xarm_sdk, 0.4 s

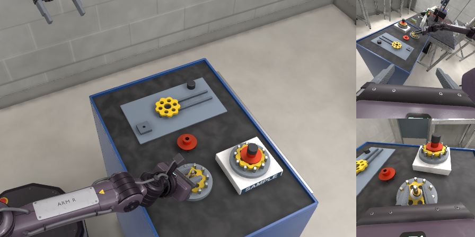R 632 -392 50, 73 35 -59, 43 -90 0, 32. L 410 161 269, 24 -81 -54, -87 -43 26, 110. Base. Camera 375 -960 1055, 22 60 -77, 94 -34 1
right.set_servo_cartesian([632.3, -391.7, 50.0, -179.8, -53.9, 25.3])
right.set_gripper_position(247)
left.set_servo_cartesian([410.1, 160.9, 269.4, 154.5, -53.4, -42.8])
left.set_gripper_position(850)
base.move(0.0, 0.0, 0.0)

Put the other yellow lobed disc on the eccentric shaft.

right.set_servo_cartesian([616.0, -392.3, 74.7, -179.7, -53.8, 24.7])
right.set_gripper_position(556)
left.set_servo_cartesian([410.6, 160.9, 269.2, 154.6, -53.5, -42.8])
